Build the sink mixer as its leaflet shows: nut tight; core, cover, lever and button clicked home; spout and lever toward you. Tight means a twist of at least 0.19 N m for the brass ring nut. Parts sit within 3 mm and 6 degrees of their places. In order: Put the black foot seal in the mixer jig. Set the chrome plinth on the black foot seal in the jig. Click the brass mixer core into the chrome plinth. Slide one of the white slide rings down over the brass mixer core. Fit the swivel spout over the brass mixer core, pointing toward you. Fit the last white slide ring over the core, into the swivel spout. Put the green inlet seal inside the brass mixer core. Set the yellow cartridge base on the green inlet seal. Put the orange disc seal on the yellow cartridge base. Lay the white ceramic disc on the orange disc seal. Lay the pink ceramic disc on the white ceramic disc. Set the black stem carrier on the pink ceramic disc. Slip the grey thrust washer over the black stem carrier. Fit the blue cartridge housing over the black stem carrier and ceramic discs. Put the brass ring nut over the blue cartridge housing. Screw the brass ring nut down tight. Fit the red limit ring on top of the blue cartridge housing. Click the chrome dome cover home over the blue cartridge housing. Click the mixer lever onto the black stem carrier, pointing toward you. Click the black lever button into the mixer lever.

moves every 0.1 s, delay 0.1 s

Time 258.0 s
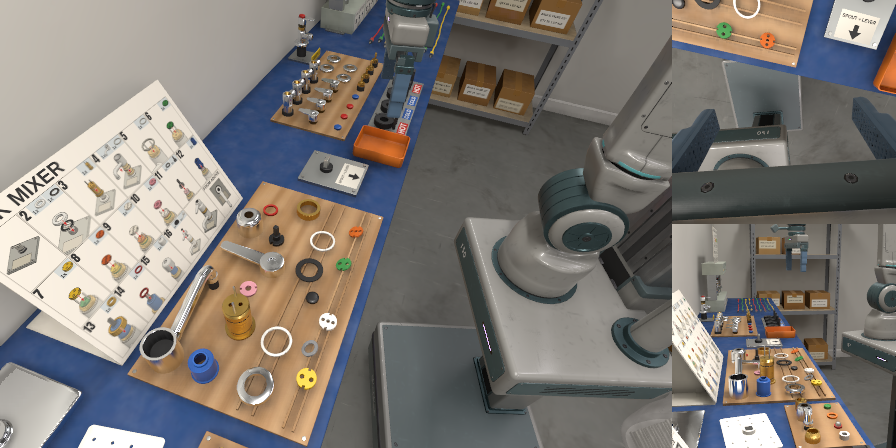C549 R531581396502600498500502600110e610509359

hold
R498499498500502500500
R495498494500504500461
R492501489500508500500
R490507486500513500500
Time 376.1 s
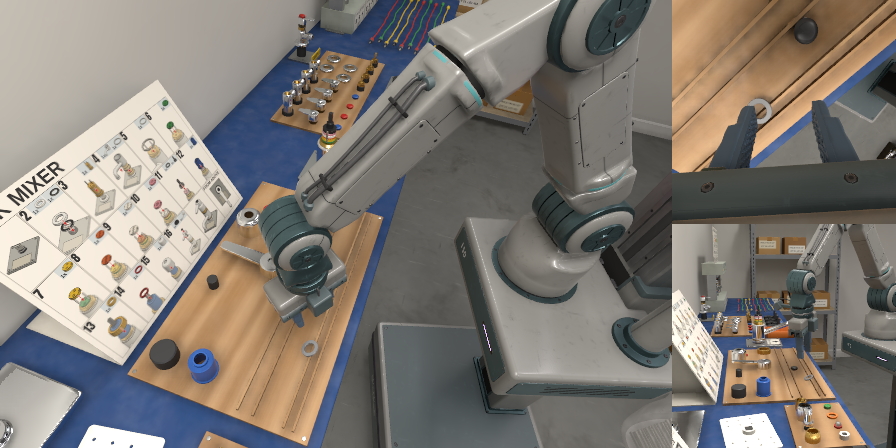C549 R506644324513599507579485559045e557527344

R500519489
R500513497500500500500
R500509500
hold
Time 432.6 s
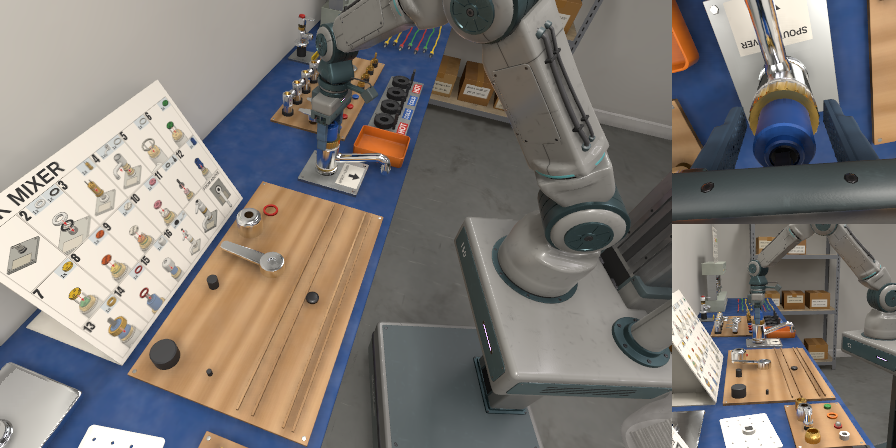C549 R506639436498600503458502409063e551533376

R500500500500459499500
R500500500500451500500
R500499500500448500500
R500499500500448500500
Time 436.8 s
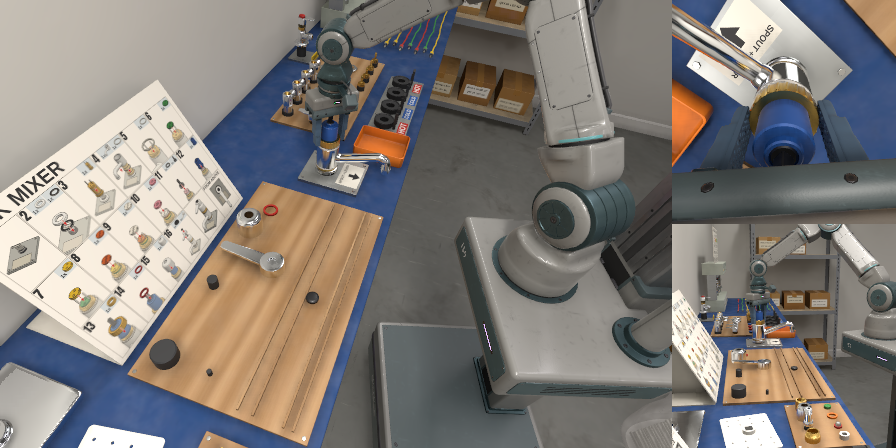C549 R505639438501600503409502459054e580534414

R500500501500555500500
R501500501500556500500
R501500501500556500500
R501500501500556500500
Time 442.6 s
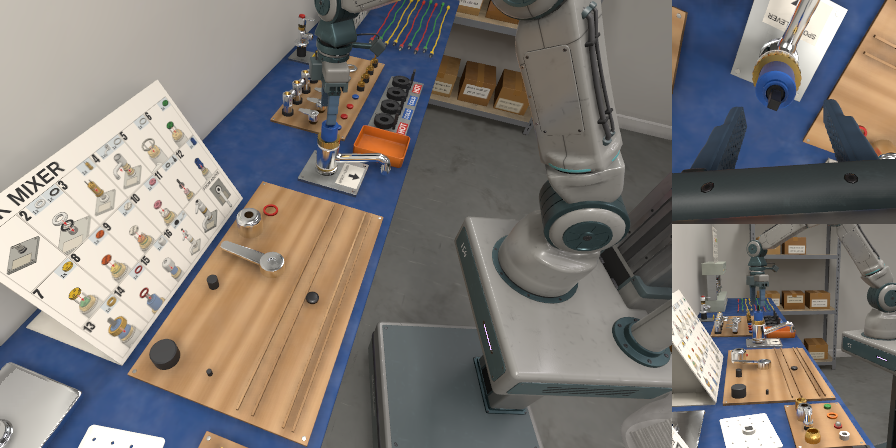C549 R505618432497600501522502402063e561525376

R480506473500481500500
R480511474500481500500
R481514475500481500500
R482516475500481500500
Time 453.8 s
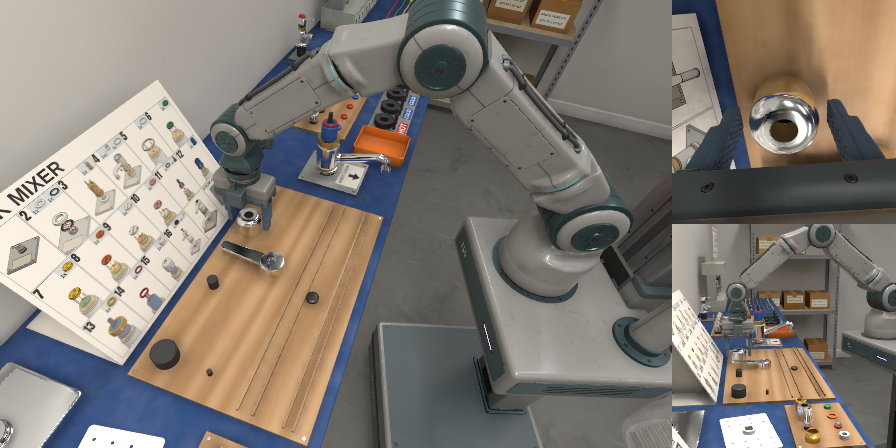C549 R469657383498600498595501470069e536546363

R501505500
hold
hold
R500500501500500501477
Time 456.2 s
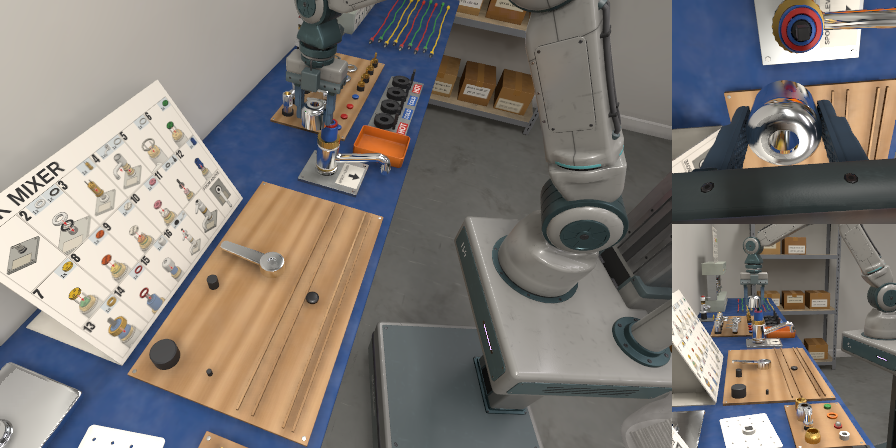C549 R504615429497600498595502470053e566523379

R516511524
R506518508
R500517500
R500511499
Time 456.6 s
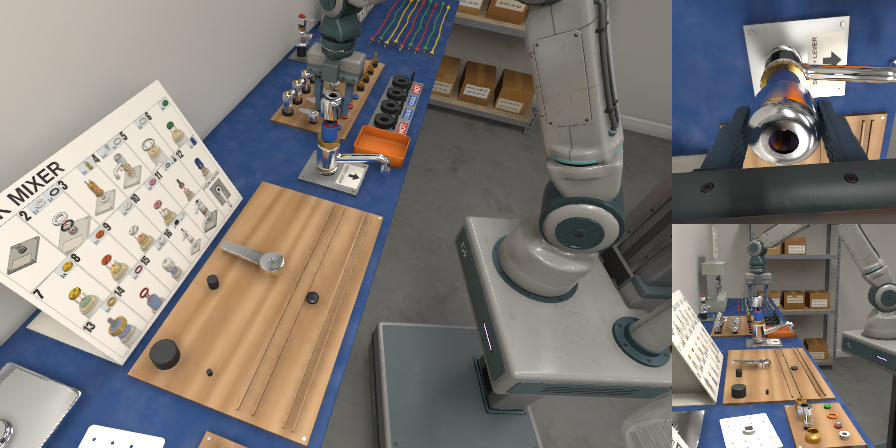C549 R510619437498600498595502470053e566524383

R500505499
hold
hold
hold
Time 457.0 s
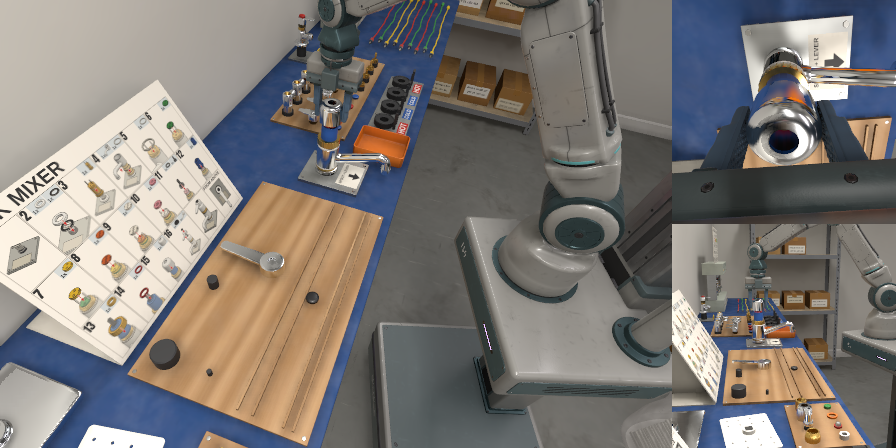C549 R510622437498600498595502470053e565525383

R500501500
R499504500
R499507500
R500509500
R500511499
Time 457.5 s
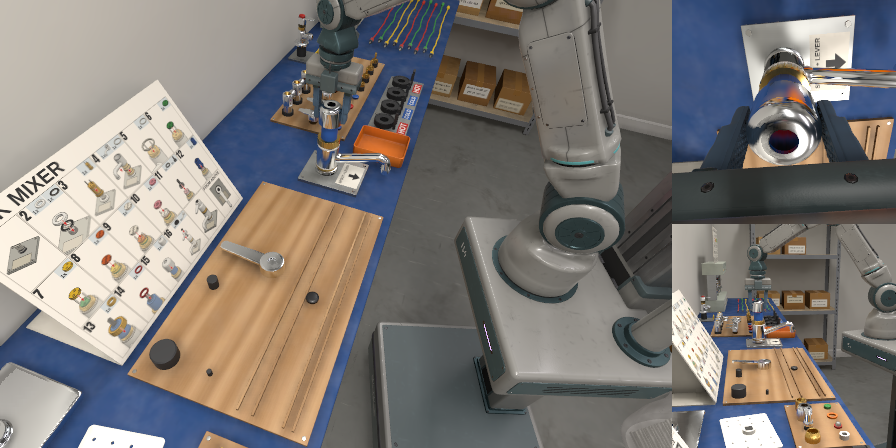C549 R510624437498600498595502470053e564525383

R500514499
R500516500
R500515500
R500512500
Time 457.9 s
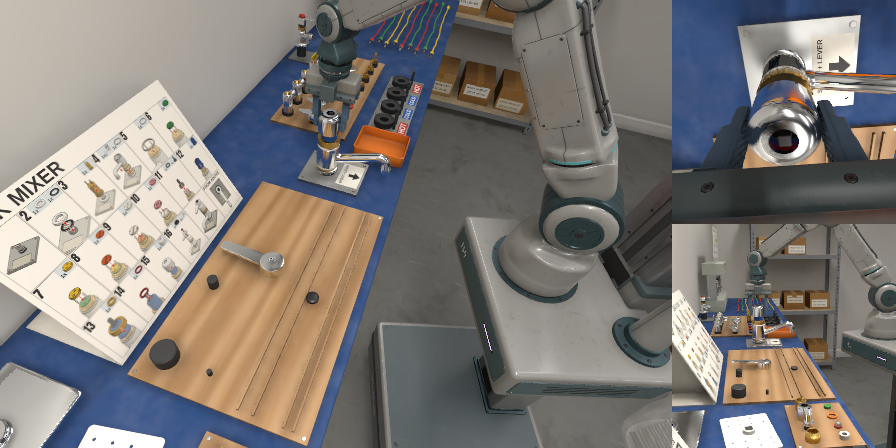C549 R510630437498600498595502470053e562527385

R500509500
R500506500
R500505500
hold
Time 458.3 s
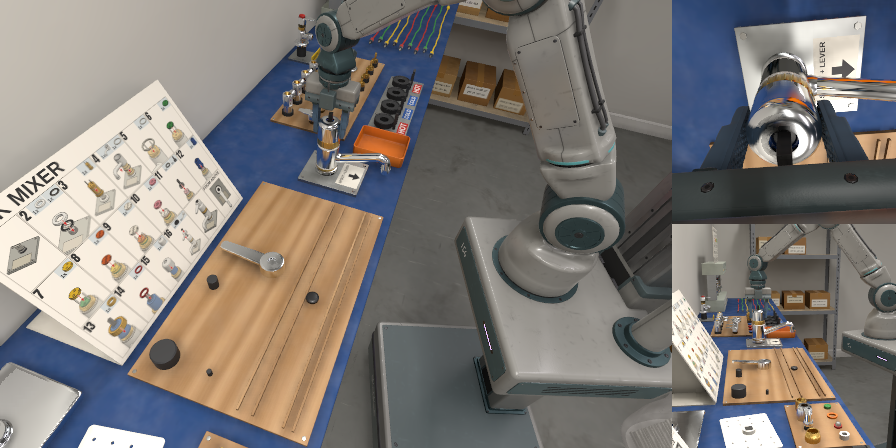C549 R510633437497600498595502470053e561528385

hold
R500503500
R500502500500501500514
R500502500500501500510
R500501500500500500500
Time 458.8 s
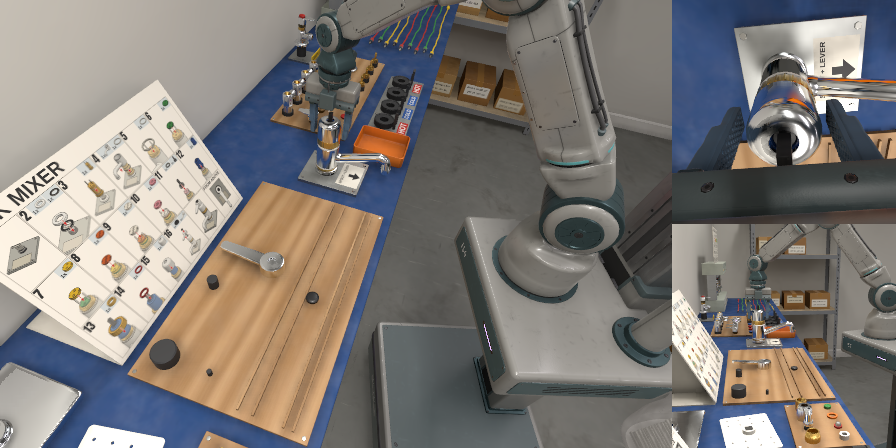C549 R510634437497600498595502469065e561528385

hold
R500498500
R500490500
R500481499
R499469496500498500500
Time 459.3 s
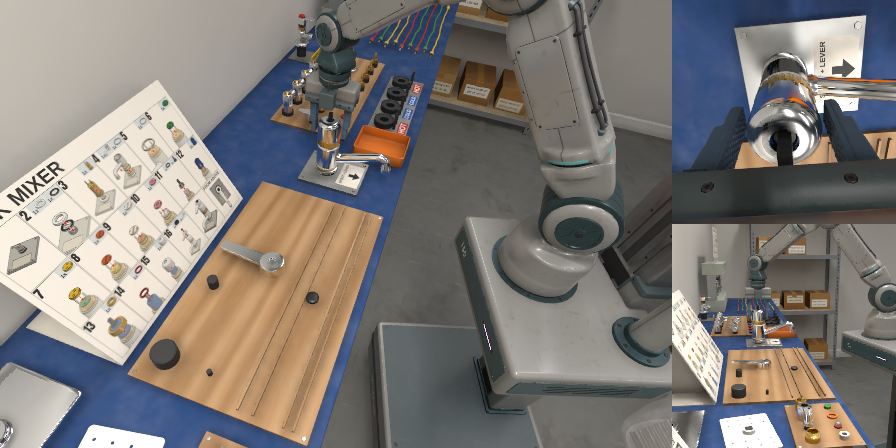C549 R510632437497600498595502469063e561527385

R498461492500494500500
R496467484500489500500
R493479475500484500500
R491490470500481499500
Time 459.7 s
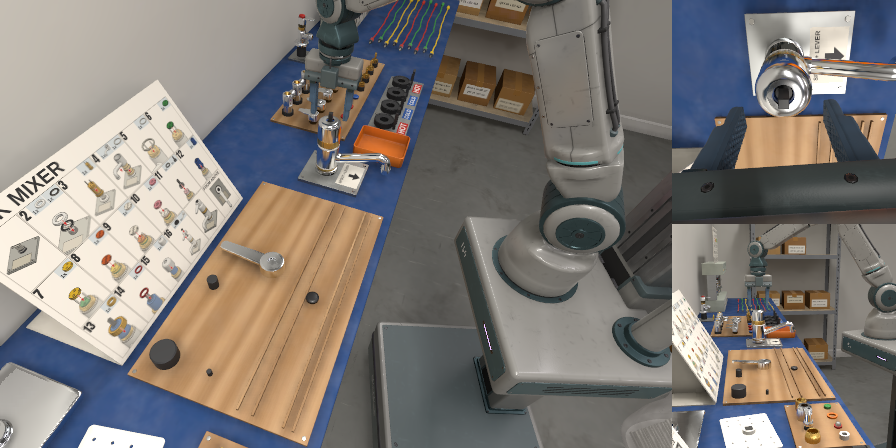C549 R509618433497600498597502478063e567523381

R490496469500481500500
R491501469500481500500
R491504470500481500500
R491506469500481500500
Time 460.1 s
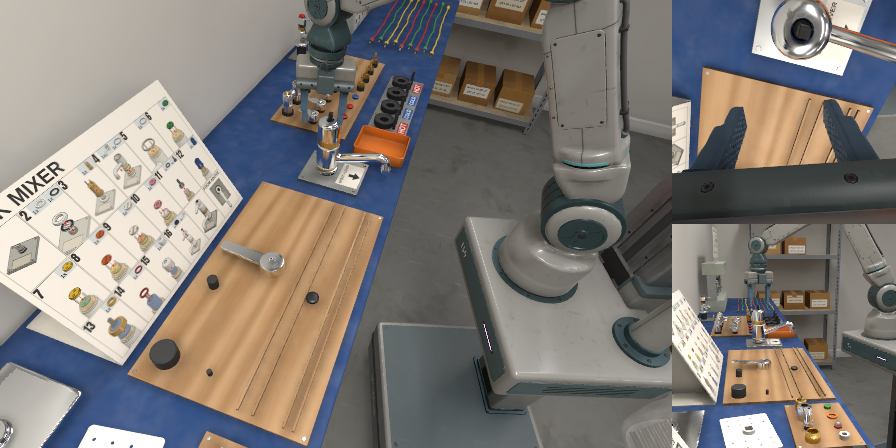C549 R505616421498600498600502506063e569520376

R491507470500482500500
R490508470500482500500
R490510470499481500500
R491511469499481500500
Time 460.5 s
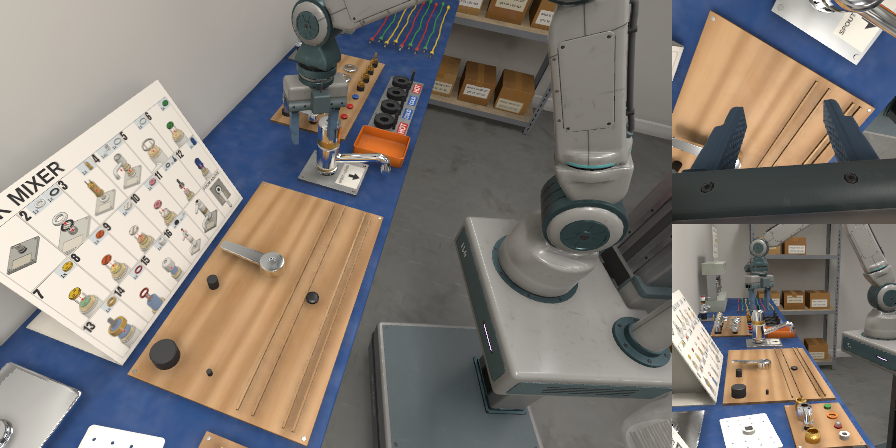C549 R500619409499600498594502533063e569520373

R491511469500481500500
R491511470500482500500
R491512470500482500500
R491513471500481500500
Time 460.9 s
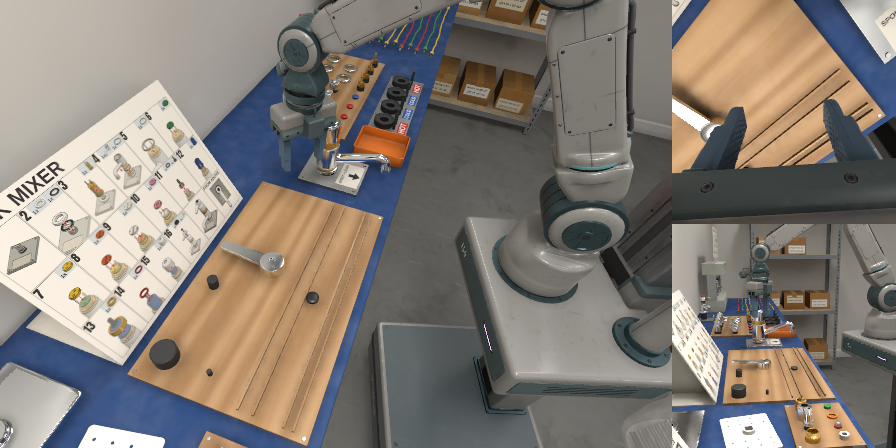C549 R496624396500600497581502559063e566521371

R492514470500481500500
R491515470500481500500
R492515470500482500500
R492516471500482500500
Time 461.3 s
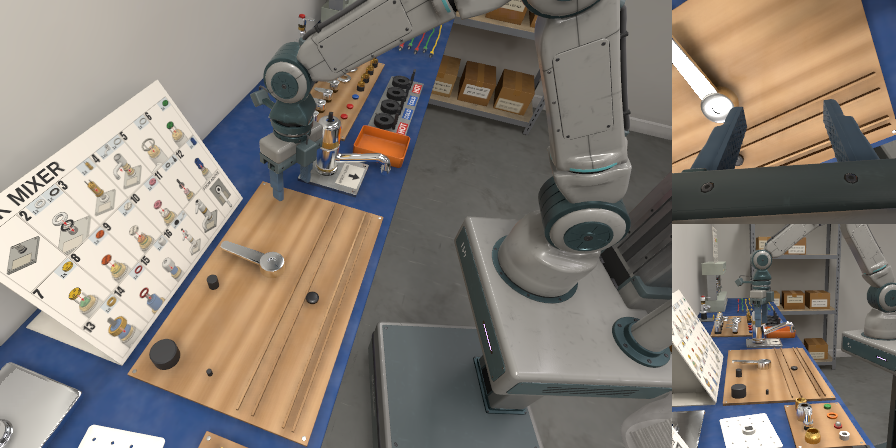C549 R492630384501600497561502579063e562523368

R492517471500481500500
R491519471500481500500
R491520472500481500500
R492521475500482500500
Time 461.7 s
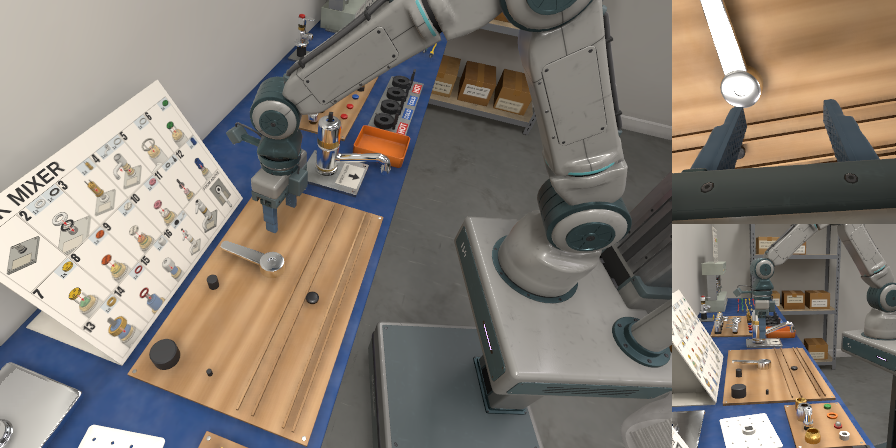C549 R487637372502600498537501593063e557526366

R493521477500484501500
R495521483499490500500
R497519489499495500500
R498514495
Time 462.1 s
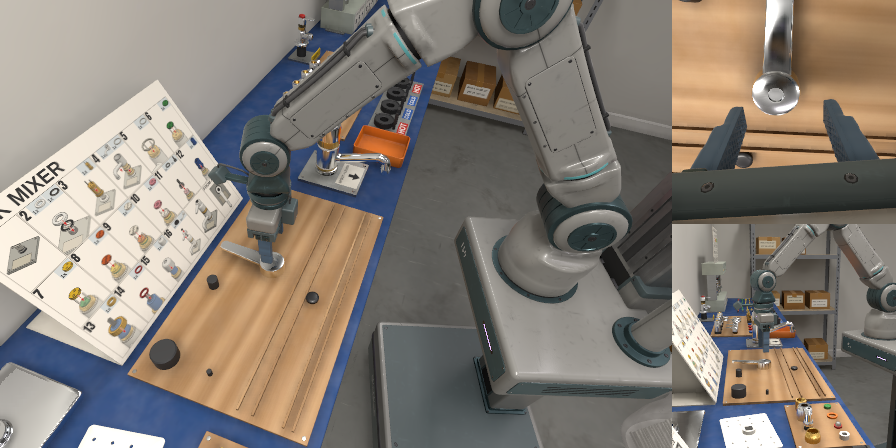C549 R484646363502600498515502599063e550531364

R500509499
hold
R501501501
R500500500e500500503
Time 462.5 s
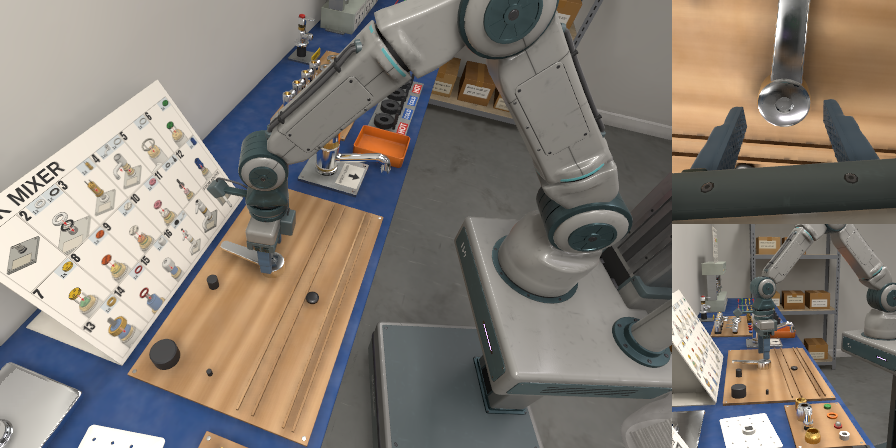C549 R483651362502600498513502599063e548533364

Re500500503
hold
R500501500
R500506499
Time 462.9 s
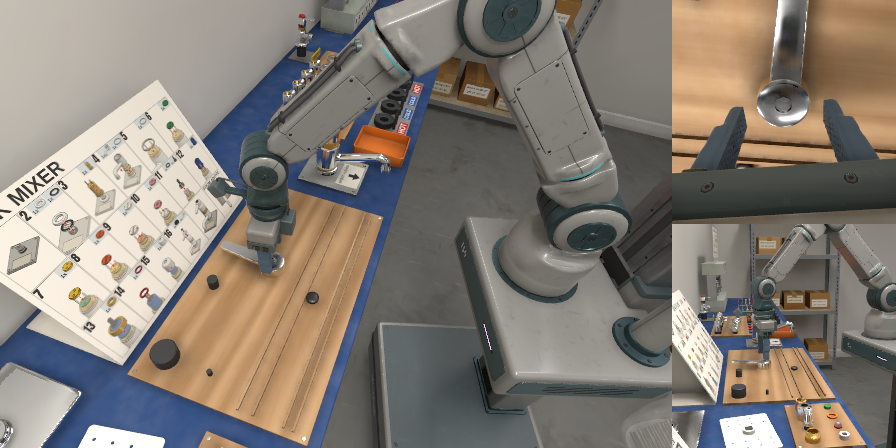C549 R483651362502600498514502599063e548533365

R500513499501500500500
R500516500
R500515500
R500512501
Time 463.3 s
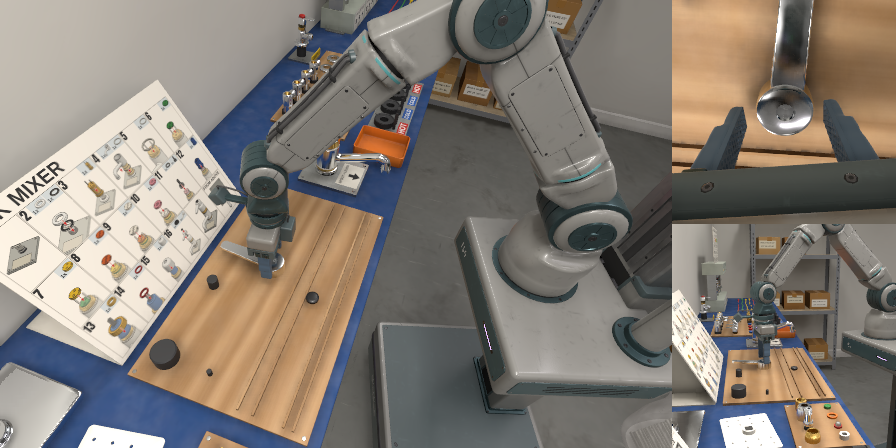C549 R483655361502600498514501599063e545535364

R500510500
R500506500
R500504500
hold
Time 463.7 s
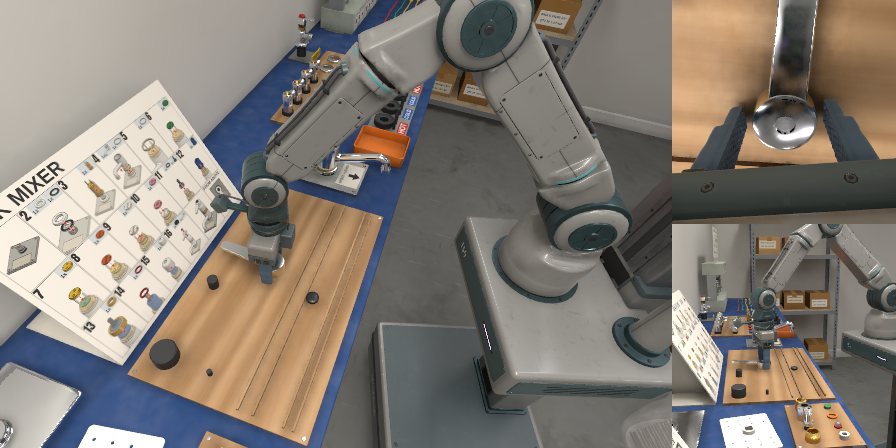C549 R483660361502600499514501599063e543537364

hold
R500500500500500500479
hold
hold
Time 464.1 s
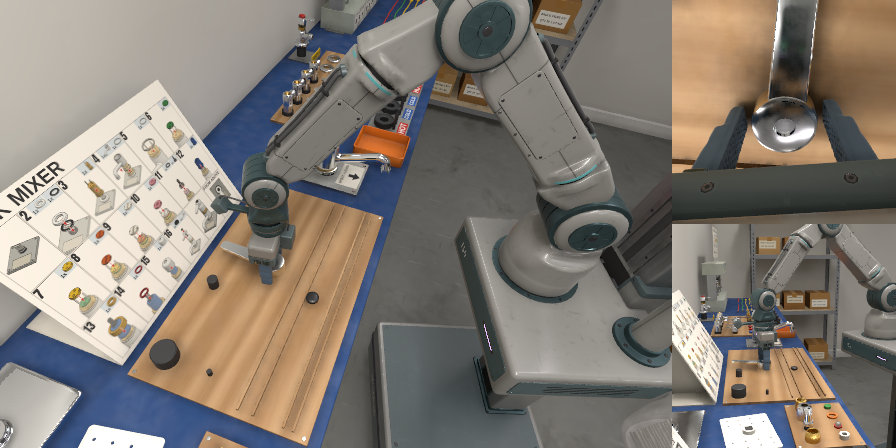C549 R483660361502600499514501599049e543538364

hold
hold
R500500500500500500490
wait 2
R500491500
R500482501
R501474505500505500500
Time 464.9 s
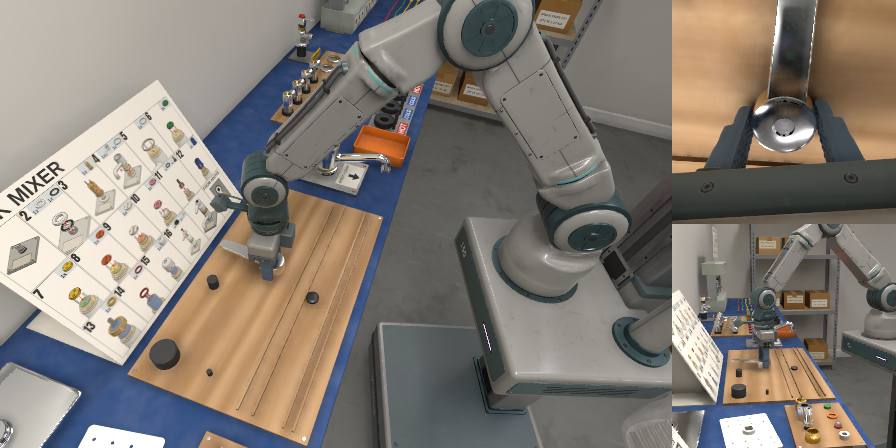C549 R483658361502600499514501599049e544537364

R503471509500511500500
R504474512500515500500
R505480513500517500500
R505484514500519500500
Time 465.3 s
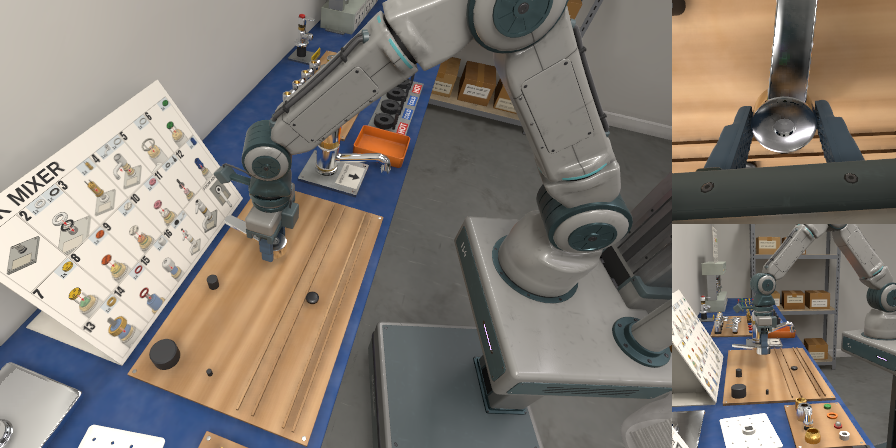C549 R485647365502600498530501595049e550531364

R504485515500519500500
R505486516500519500500
R505486516500519500500
R505487516500519500500
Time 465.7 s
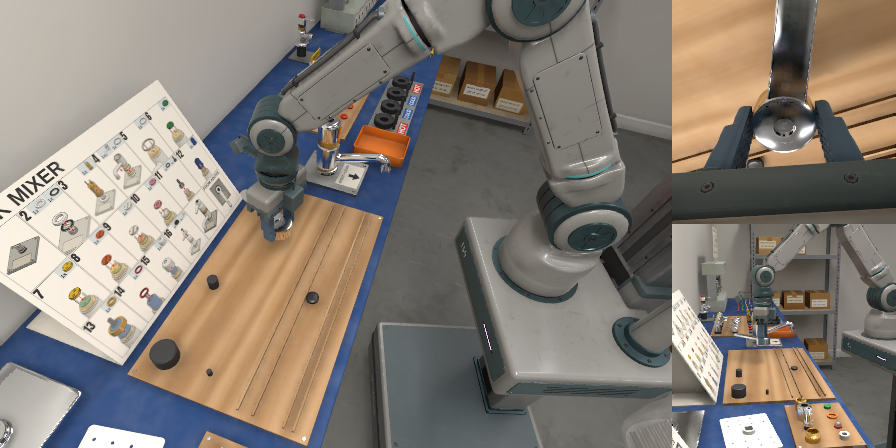C549 R487641371501600498556501583049e554528364

R504489515500518500500
R503493510500511500500
hold
hold
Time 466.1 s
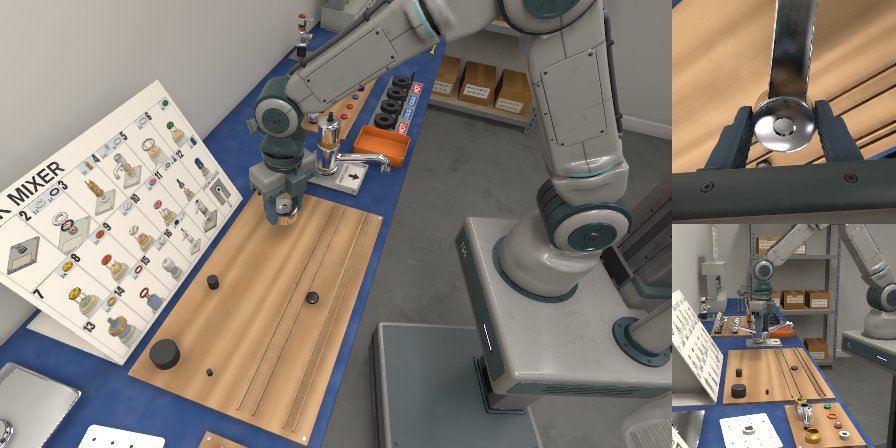C549 R489637376500600497572502569049e557525364

hold
R502495506500508500500
R504491513500516500500
R505489517500519500500
R505489517500519500500
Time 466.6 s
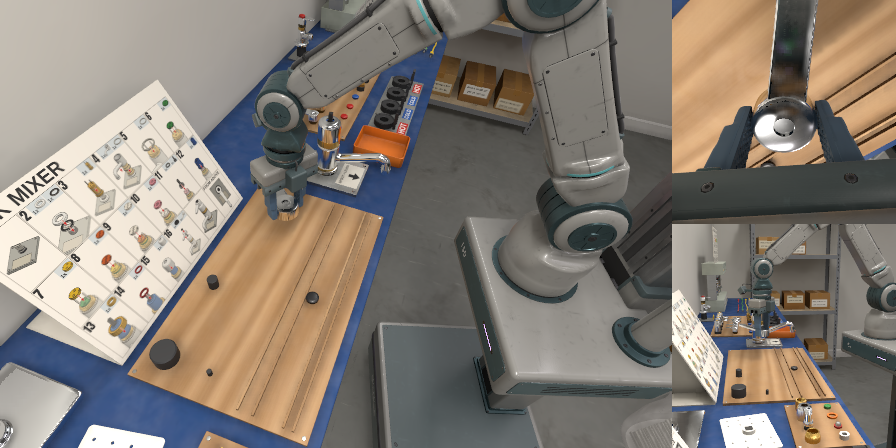C549 R490635378500600497579502561049e559525364

R505490516500519500500
R505490516500519500500
R505490517500519500500
R505490517500519500500
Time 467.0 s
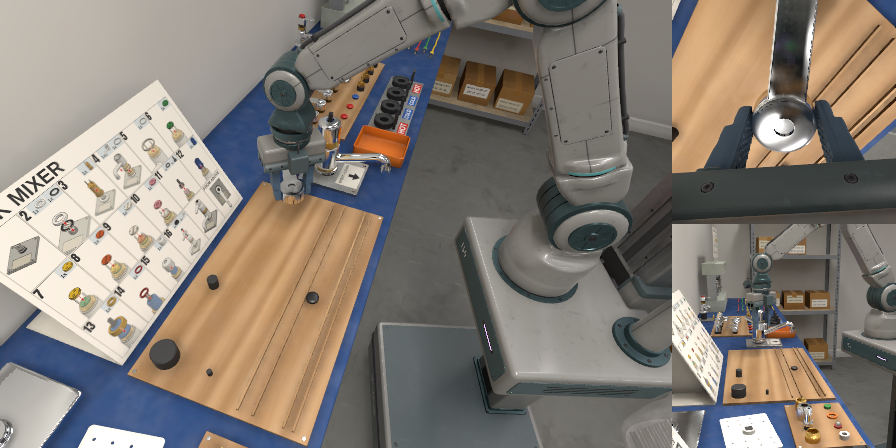C549 R493631384499600497593502536049e561523365

R505491517500519500500
R505492516500519500500
R505492516500519500500
R505491517500519500500
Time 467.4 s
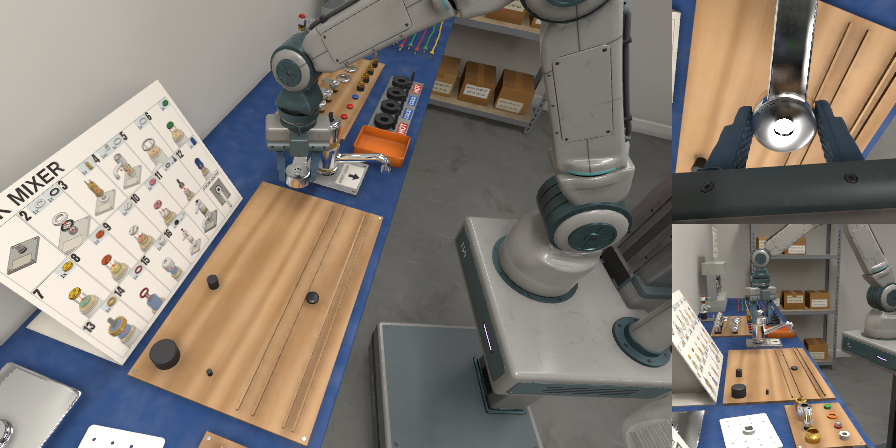C549 R495627391498600497600502507049e563522365

R505491517500519500500
R506492517500519500500
R505492517501519500500
R505492517501519500500
